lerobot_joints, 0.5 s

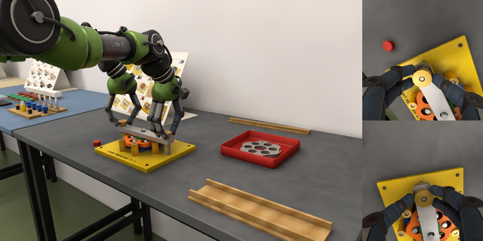R joints -15 12 74 -14 -52 -155, 578 -105 935, -7 1 -100, -100 7 7, 23, tips 0 -20 147, 12 19 147, -12 20 148. L joints -13 13 72 13 -52 157, 577 92 933, -7 4 -100, 86 -51 -8, 25, tips 0 22 146, 12 -19 147, -12 -20 147. Torso joints 843. Base. Camera 17 -675 1202, 71 65 -29, 67 -74 -4
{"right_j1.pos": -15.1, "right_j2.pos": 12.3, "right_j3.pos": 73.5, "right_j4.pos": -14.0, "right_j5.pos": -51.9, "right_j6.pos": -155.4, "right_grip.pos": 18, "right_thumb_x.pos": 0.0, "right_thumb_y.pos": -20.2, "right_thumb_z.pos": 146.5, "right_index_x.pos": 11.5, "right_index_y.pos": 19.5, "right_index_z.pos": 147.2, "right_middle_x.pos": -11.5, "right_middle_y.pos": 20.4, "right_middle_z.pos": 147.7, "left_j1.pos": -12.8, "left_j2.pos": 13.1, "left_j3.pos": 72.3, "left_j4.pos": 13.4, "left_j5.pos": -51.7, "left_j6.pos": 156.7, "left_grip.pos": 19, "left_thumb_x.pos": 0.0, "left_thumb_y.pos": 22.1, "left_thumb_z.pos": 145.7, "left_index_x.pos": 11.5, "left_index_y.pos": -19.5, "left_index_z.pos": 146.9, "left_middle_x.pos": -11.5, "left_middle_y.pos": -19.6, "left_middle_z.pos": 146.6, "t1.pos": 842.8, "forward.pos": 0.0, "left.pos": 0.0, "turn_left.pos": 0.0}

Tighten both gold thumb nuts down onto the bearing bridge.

{"right_j1.pos": -18.2, "right_j2.pos": 16.0, "right_j3.pos": 68.4, "right_j4.pos": -32.4, "right_j5.pos": -67.4, "right_j6.pos": -112.9, "right_grip.pos": 4, "right_thumb_x.pos": 0.0, "right_thumb_y.pos": -2.4, "right_thumb_z.pos": 139.0, "right_index_x.pos": 11.5, "right_index_y.pos": 7.6, "right_index_z.pos": 142.8, "right_middle_x.pos": -11.5, "right_middle_y.pos": 7.1, "right_middle_z.pos": 143.0, "left_j1.pos": -9.6, "left_j2.pos": 16.5, "left_j3.pos": 67.5, "left_j4.pos": 32.4, "left_j5.pos": -66.9, "left_j6.pos": 113.4, "left_grip.pos": 4, "left_thumb_x.pos": 0.0, "left_thumb_y.pos": -0.4, "left_thumb_z.pos": 135.7, "left_index_x.pos": 11.5, "left_index_y.pos": -2.9, "left_index_z.pos": 140.9, "left_middle_x.pos": -11.5, "left_middle_y.pos": -3.9, "left_middle_z.pos": 140.6, "t1.pos": 842.7, "forward.pos": -0.1, "left.pos": -0.1, "turn_left.pos": 0.0}
